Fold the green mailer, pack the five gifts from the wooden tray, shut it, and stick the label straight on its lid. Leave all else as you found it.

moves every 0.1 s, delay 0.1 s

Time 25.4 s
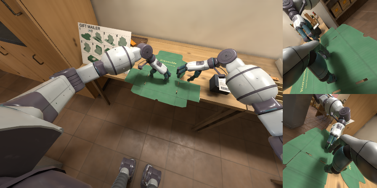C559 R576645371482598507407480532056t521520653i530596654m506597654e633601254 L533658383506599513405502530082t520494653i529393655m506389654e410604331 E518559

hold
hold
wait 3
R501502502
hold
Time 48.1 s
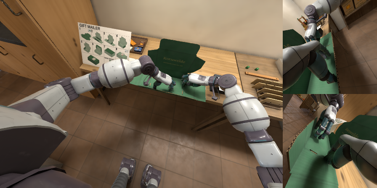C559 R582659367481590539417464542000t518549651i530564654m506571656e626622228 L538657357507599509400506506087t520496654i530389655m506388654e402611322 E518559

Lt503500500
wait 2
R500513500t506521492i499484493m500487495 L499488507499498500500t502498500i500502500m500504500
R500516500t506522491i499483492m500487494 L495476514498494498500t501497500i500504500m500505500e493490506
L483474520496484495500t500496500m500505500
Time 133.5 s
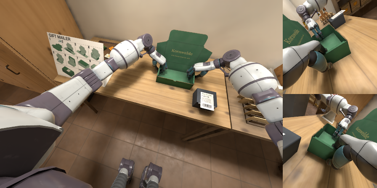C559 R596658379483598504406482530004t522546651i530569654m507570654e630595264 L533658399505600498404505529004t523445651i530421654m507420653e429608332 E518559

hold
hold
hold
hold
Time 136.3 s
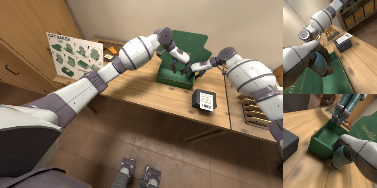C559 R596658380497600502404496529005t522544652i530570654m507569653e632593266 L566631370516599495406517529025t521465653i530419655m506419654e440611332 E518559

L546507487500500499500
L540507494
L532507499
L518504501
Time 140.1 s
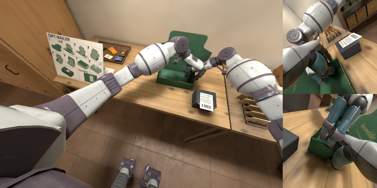C559 R596659380497600501404497529005t522544651i530569654m506569654e631593266 L584639366517598495406517530026t521465653i530420655m506417655e455613329 E518559

L500515501
L499520501i500499500
L499525501
L498530501
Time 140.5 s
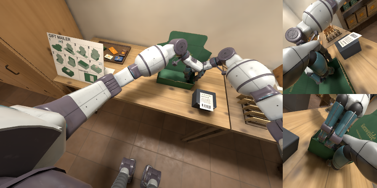C559 R597659380497600501404497529005t521543652i530569653m506569654e631593267 L585641367519598494407520530024t521464653i530420654m506419654e456614329 E518559

L498532501
Li499498502m500499501
hold
Li500499503
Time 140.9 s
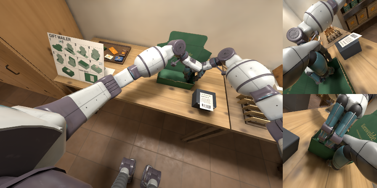C559 R597659380497600502404497529005t520543652i530569653m506569654e632593267 L585641367521597493407522529024t521464653i530419653m506420654e456615329 E518559

Li500499503
hold
hold
Rt503511497i500495498m500494497 L500524501502500505500
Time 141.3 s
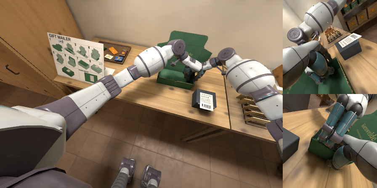C559 R597659380497600502404497529005t520543652i530568653m506569654e632593267 L585641367522597492407523529025t521465653i530420655m506419655e456615329 E518559

Rt504520494i500489497m500491496 L500516501501500503500
Rt505524492i500487495m501490495 L500508500501500502500
Ri499487495 L500499500502500501500
Rm501489495 L496486499502500502500
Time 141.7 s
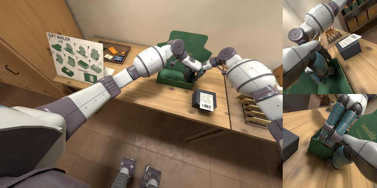C559 R596658380497600501404497529004t521544652i530568654m506569654e631593266 L584640366523597491407525529025t521465653i529420656m506419655e454615328 E518559

L489475501502500503500i501499500
L472476508503500506500i500500499
L456488516503500509500i500501499
L447495521503500511500
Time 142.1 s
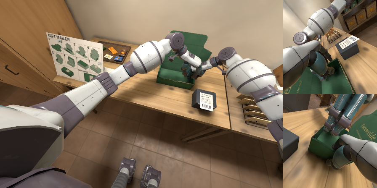C559 R596659380497600501404497529004t521544652i529568654m506569654e631593266 L576632368518598495406518530025t521465653i530419655m506419655e450613331 E518559

L445497521503500512500
L445498520502500511500
L445499520502500508500e464486507
L444502521501500505500
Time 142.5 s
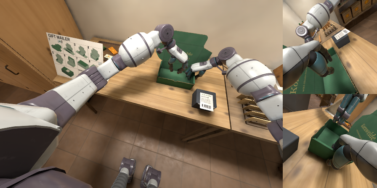C559 R596659380497600501404497529004t521544652i529568654m506569654e631593266 L551631377503600500405502530025t521464653i530419655m506419655e433606335 E518559

R500504500 L445504521
L452505518
L463503514499500501500
L479502508
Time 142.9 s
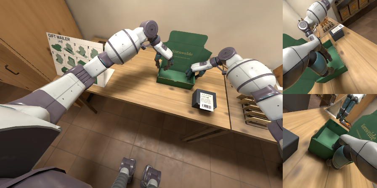C559 R596659380497600501404497529004t521544652i529568654m506569654e631593266 L532631385501600500405501530025t521465653i530419655m506419655e419604334 E518559

hold
L500502501
hold
hold
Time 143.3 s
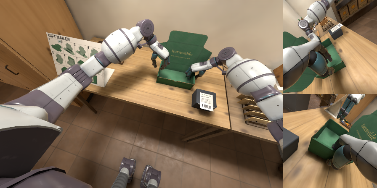C559 R596659380497600501404497529004t521544652i529568654m506569654e631593266 L530631385500600500405500530025t521464653i530419655m506419655e418603334 E518559

R500503500t502512496i500493497m500494497 L488502492502494495500t500503500i500497500m500498500
R500502500t500501500i500500501m500499500 L476502482504487489500t500506500i500494500m500494500
R500501499t500499500i500501500m500501500 L465502474506482485500t500509500i500491500m500491500
R499500500 L463500471507481483500e426515446
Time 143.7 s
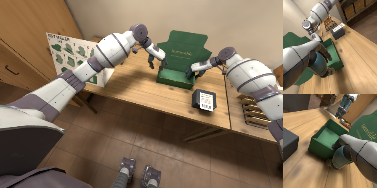C559 R596658379497600501404497529007t521543652i529569654m506570655e631592266 L522632380511599506402510516036t521470653i530413655m506413655e402609324 E518559

R500500500t500500499i500501499m500501499 L464501471507481483500e425507443
Rt500499500m500501500 L466501472506482483500e432503442
Rt500496500i500505500m500505500 L468503473505483484500e437497443
R500499500t501490501i500512501m500510500 L469503474505484485500e440485449
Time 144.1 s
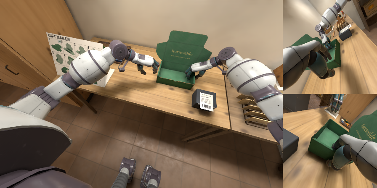C559 R596658379497600501404497529011t520541652i529572654m506572654e631592266 L509632370530593519406532492044t521474653i530410655m506410655e375610301 E518559

R500497500t501488501i500515501m500514500 L469503475506485486500e443475454
R500498500t501488500i500513500m500513500 L470504475505486487500e450474456
R500496500t500489500i500511500m500512500 L472504477505487488500e460480456
R500491500t500489500i500510500m500511500 L476504480504489490500e471488458
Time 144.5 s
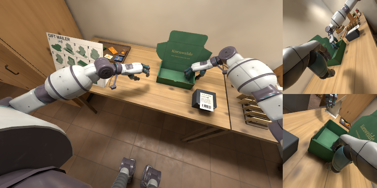C559 R596657380497600501405497529039t521528653i529587654m506587654e632592266 L499632362540586531414547478044t521474653i530410655m506410655e358603288 E518559

R500487500t500488500i500510500m500511500 L478505481504491491500e479496458
R500485500t500488500i500510500m500510500 L479505482503492492500e486504455
R500485500t500489500i500510500m500510500 L479506482503492492500e492513448
R501483500t500494500 L478506483503491493500e498519441
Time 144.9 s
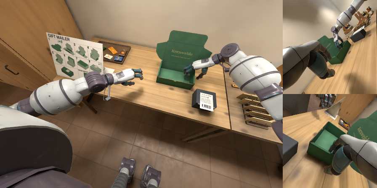C559 R596651379497600501405497529070t521512653i530602654m506603654e633590265 L489633354546578542426560470044t521474653i530410655m506410655e348602266 E518559

R501480500t500498500 L475508482503490493500e500518435
R500477499t500501500 L473509480503490492500e502515431
R500475499 L471510479504490492500e505512429
R499475498500501500500 L470511478504490492500e508510427
